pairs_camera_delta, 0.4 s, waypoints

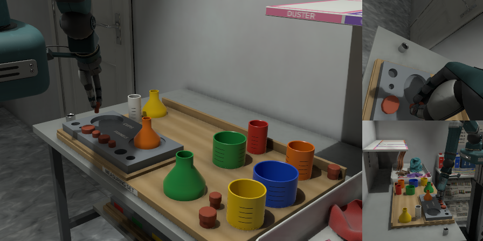R -235 -50 1066, 12 97 23, -6 -23 97, 5, tips 15 33 124, 20 50 124, 4 57 126. Base. Camera 477, 1 -93 -37

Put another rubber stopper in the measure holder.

position x=-49 y=+17 z=+25 rotation rx=+0.5 ry=-5.0 rz=-1.5 grip=-5 thumb thumb_x=-1 thumb_y=+9 thumb_z=-3 index index_x=+0 index_y=-2 index_z=-1 middle middle_x=+0 middle_y=-9 middle_z=-4 | base forward=+0 left=+0 turn_left=+0.0
